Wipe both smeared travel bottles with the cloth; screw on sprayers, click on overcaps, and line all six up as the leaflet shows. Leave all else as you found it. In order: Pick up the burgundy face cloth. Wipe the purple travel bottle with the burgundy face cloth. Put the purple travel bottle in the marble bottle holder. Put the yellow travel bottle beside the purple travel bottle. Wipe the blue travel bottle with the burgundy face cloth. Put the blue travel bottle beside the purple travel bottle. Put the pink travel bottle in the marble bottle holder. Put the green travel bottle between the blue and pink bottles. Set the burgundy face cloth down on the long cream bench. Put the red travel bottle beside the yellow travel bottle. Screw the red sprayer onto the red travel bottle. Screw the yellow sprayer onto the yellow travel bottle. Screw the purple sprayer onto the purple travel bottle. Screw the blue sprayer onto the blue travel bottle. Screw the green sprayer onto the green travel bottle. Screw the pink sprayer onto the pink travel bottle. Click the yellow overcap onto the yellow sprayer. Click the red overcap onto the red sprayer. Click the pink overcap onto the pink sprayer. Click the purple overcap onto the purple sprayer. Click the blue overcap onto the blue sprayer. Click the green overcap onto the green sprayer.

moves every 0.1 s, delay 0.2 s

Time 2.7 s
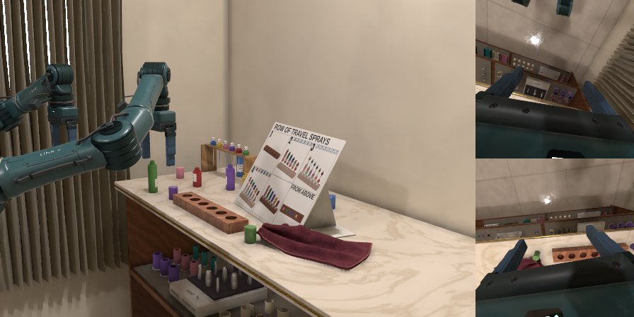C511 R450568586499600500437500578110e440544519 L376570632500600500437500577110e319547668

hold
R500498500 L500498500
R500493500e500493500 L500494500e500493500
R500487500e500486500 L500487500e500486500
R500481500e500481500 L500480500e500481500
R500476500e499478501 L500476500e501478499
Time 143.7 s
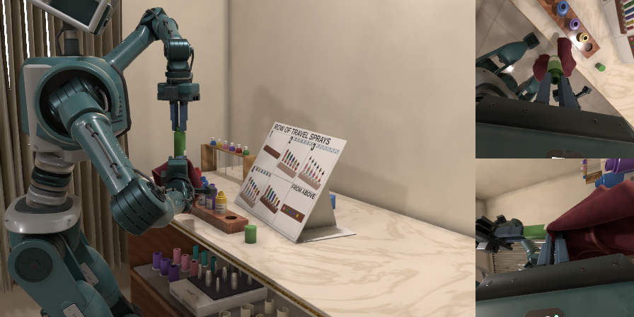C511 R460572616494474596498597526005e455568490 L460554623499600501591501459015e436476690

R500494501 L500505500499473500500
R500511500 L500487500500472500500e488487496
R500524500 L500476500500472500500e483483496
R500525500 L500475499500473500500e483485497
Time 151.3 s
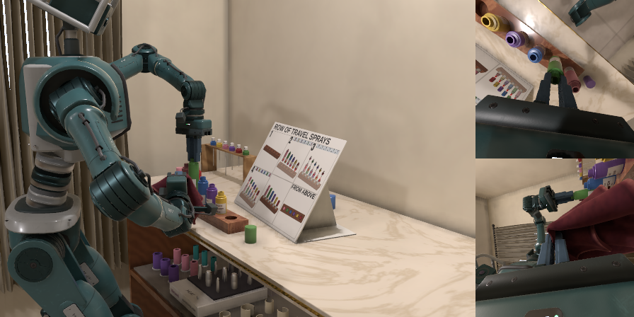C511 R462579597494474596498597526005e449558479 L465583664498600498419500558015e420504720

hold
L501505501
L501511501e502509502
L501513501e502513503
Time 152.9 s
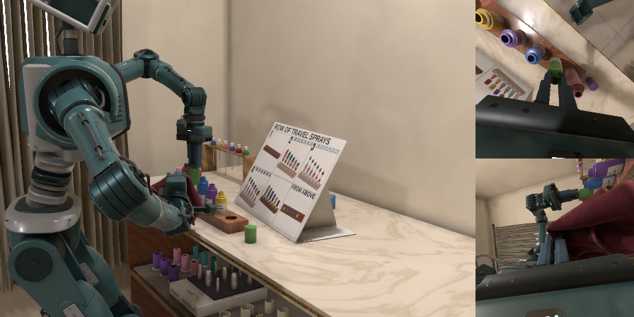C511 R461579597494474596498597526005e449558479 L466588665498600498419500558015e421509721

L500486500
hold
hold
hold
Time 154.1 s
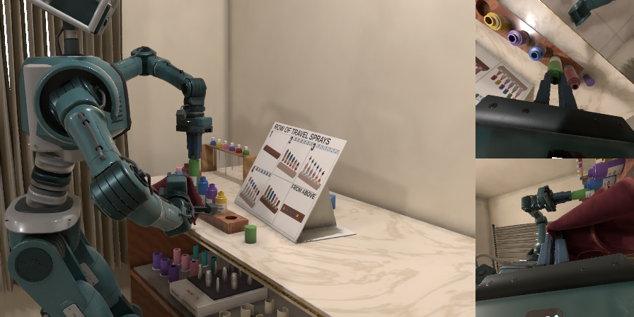C511 R462579597494474596498597526005e449558479 L466581665498600498419500558015e419507721

hold
hold
hold
hold
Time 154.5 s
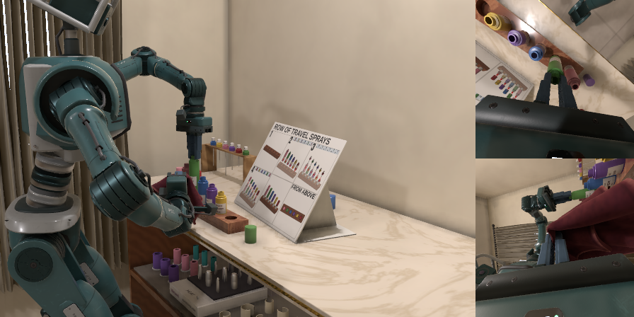C511 R462579597494474596498597526005e449558479 L466581665498600498419500558015e419507721

hold
hold
L500510502
L500520503
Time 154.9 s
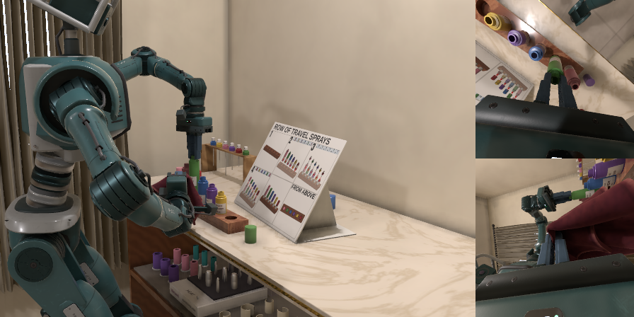C511 R462579597494474596498597526005e449558479 L466581665498600498419500558015e419507721

L500522503e504505499
L501518501
L501515500
L500514500
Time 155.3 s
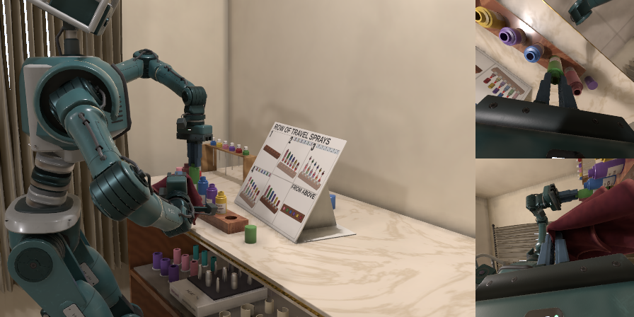C511 R462579597494474596498597526005e449558479 L466589666498600498419500558015e420509721

L500509500
hold
hold
hold
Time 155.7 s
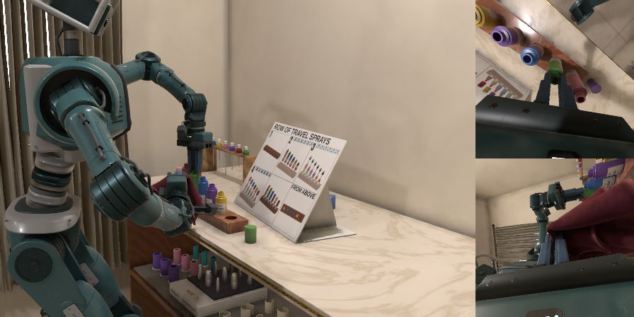C511 R462579597494474596498597526005e449558479 L466593666498600498419500558015e422510721

hold
L499500500500500500517
hold
L500500500
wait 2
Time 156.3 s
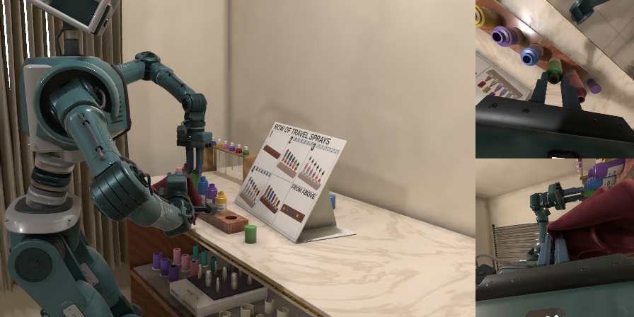C511 R462579597494474596498597526005e449558479 L466593666498600498419500558029e422511721

hold
L500483501
L499469506501499499508
L498472525
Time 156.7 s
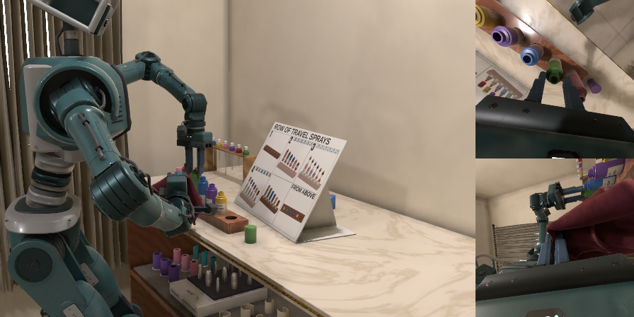C511 R462579597494474596498597526005e449558479 L466593666498600498419500558032e422511721

L498487545500498500500
L498503558500497500500
L497513562501496500500
L496517562501497500500
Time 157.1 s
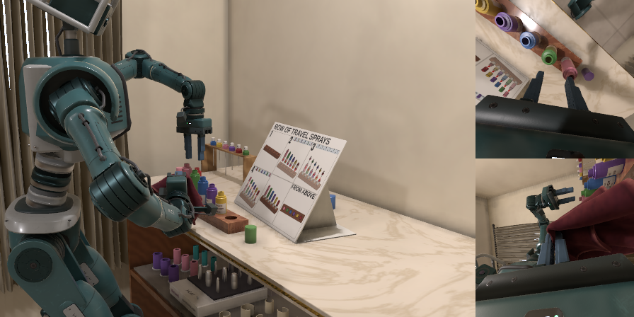C511 R462579597494474596498597526005e449558479 L465583675499600498418500557040e411510725

L497518563501497500500
L497519563502497499500
L497518563502497499500
L497518562501497500500
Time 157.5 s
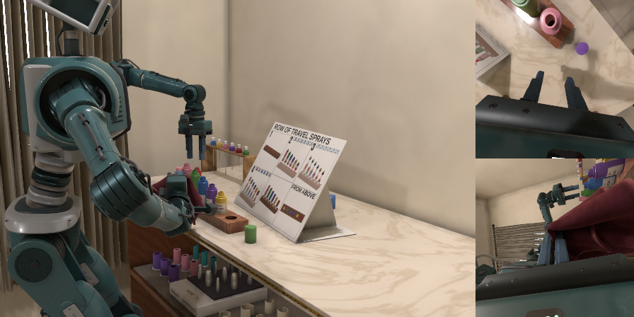C511 R462579597494474596498597526005e449558479 L464590701499600498415500553040e396518729

L497517559501497500500
L498514550501497499500
L498510539501497499500
L500506522
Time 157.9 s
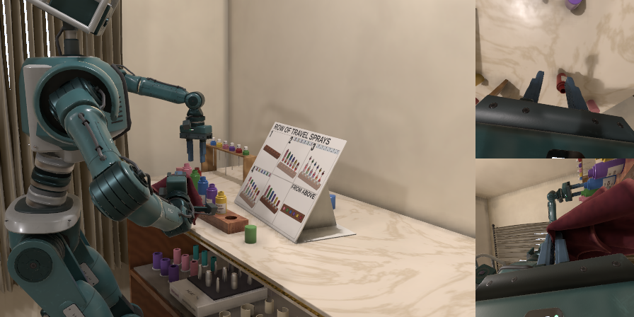C511 R462579597494474596498597526005e449558479 L462597727499600499413500549040e390522730

hold
hold
hold
hold
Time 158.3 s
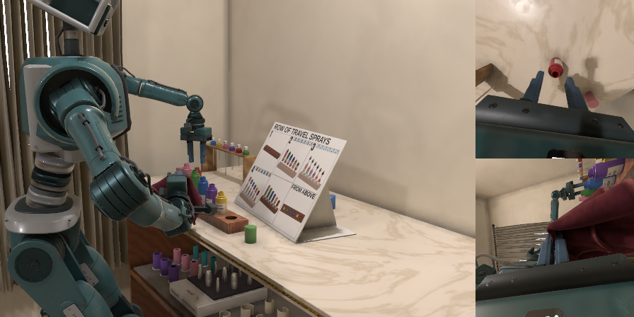C511 R462579597494474596498597526005e449558479 L461600738500600499412500547040e390523730

hold
hold
L500509501
L500517501
L499519501
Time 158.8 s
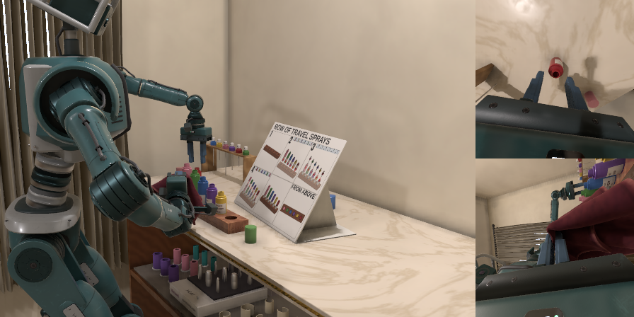C511 R462579597494474596498597526005e449558479 L461600737500600500412500547040e390523730

L500514500
L500507500
hold
hold
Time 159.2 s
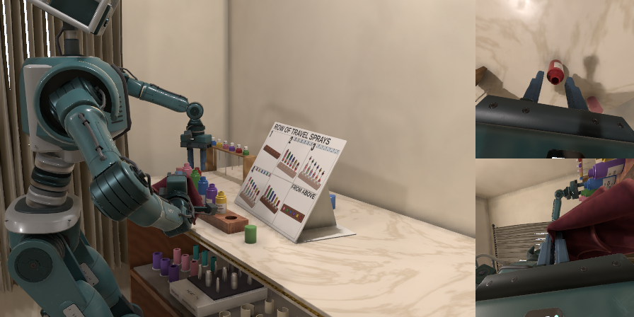C511 R462579597494474596498597526005e449558479 L461607738500600500412500547040e392524730

L500500500500500500460
hold
hold
hold
hold
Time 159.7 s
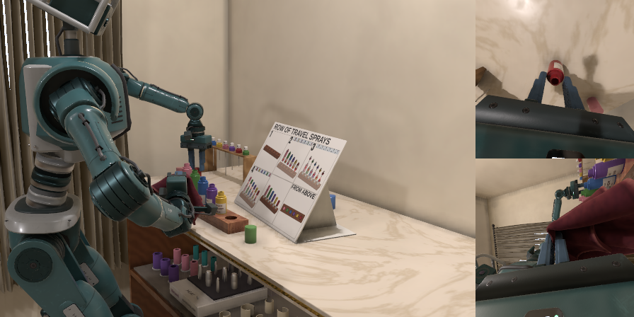C511 R462579597494474596498597526005e449558479 L461607738500600500412500547027e392524730

hold
hold
hold
L500481498
L500461494500499500500
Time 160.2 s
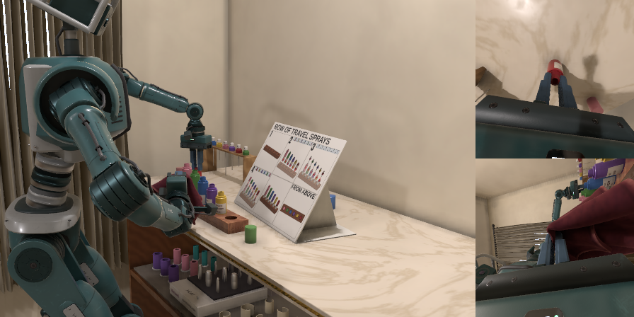C511 R462579597494474596498597526005e449558479 L461607738500600500412500547015e392524730

L500446485500498500500
L499443473500497500500
L499447459500496501500
L498456449500496501500
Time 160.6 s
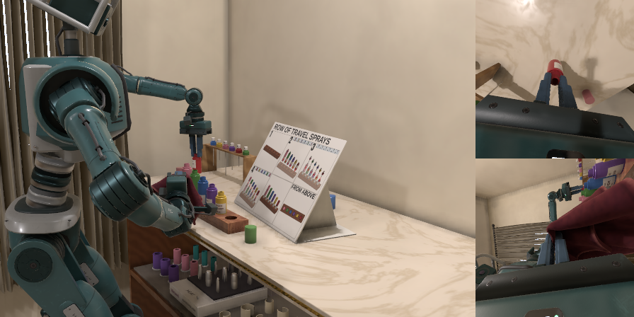C511 R462579597494474596498597526005e449558479 L461591734501600500411501545015e388523730

L498467440499496501500
L498475433499496501500e515487499
L498484431499496501500e522482498
L498489429499496500500
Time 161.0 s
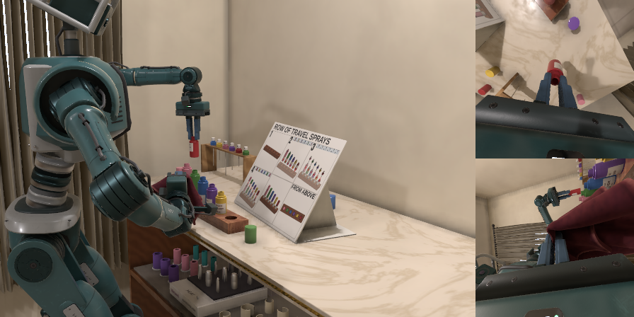C511 R462579597494474596498597526005e449558479 L461573712500600501408500540015e387521730

L498492429499496500500
L498493429498496501500
L498493428498496501500
L498493427499496501500e554472478
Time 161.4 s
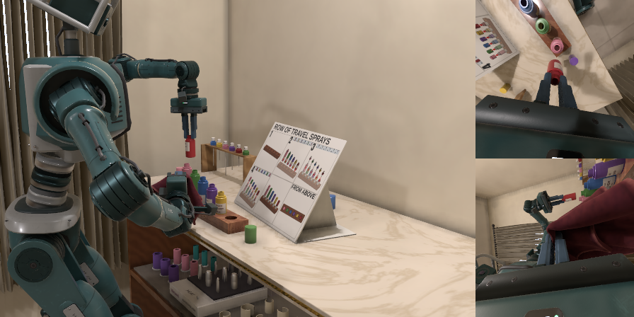C511 R462579597494474596498597526005e449558479 L461568683501600501406500534015e398514728

L498493428499496501500e556470471
L498493429499496501500e556472464
L498493429498496500500e554475456
L498493430498496500500e550478451
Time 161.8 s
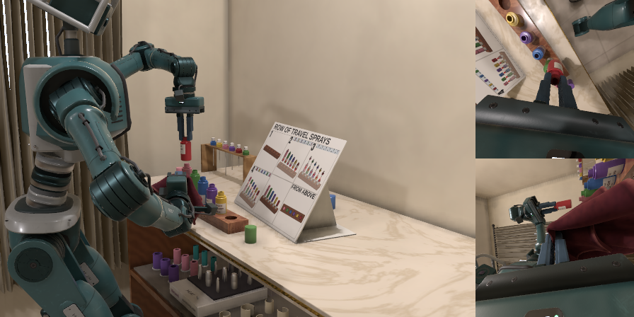C511 R462579597494474596498597526005e449558479 L460565654500600501404500529015e420503720

L498494439499497501500e541482453
L498496453499498501500
L499498473
L500499489499499500500
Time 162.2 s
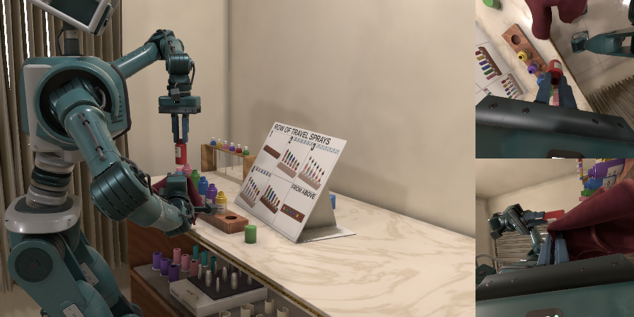C511 R462579597494474596498597526005e449558479 L460562628500600501403500524015e440493701

L500500498
hold
R500499502
R499495511
R498491522
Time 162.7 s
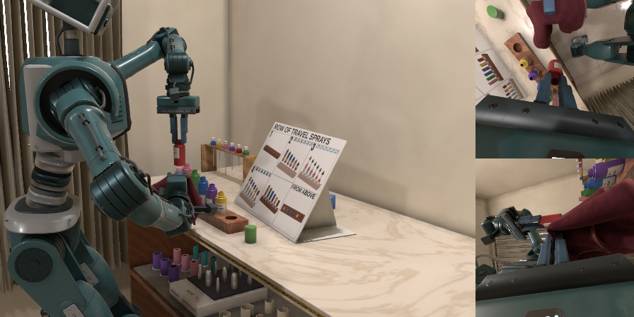C511 R462579597494474596498597526005e449558479 L460562623500600500403500523015e444491695

R497489533 L500500500501500500500
R497489538e514519522
R497492535
R498495528 L501501501501502500500
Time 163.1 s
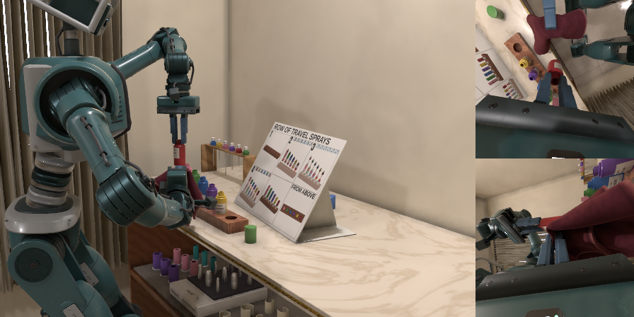C511 R461576605493474596498596526005e452562484 L460562623500600501403500523015e444491695

R499496515 L500503500501511500500
R500494505 L500505500500520500500
R500490500 L500509499499525500500
R499488501 L500511499499526500500
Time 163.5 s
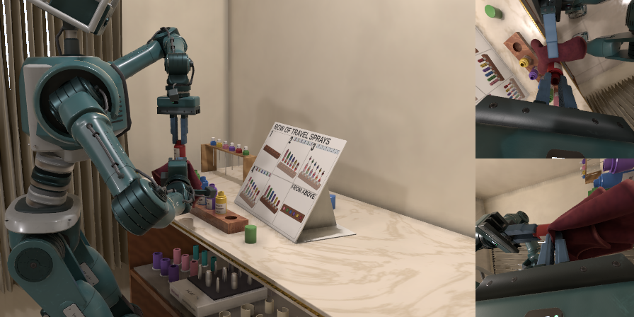C511 R460573617493474596498597526005e456569491 L460563624500600503404499529015e445491694

R499491501 L500509499499526500500
R500498500 L500502499499526499500
R500504500 L500495499499527499500
R500510501 L499489499500527500500e498498502
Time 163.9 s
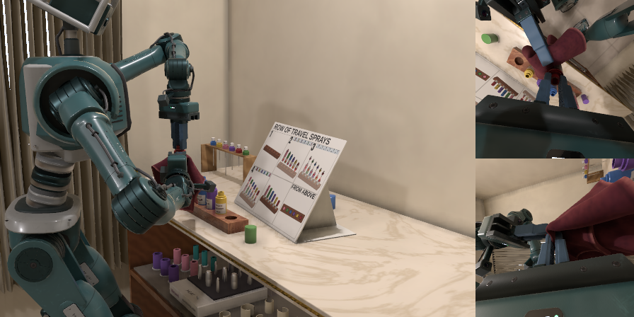C511 R460570617494474596498597526005e456568491 L460566624500600502421499561015e447496695

R500511501 L500489499500526500500e498498501
R500508500 L500492499499526500500e498501502
R500502500 L500498499499527499500
R500496501 L500503500499526499500
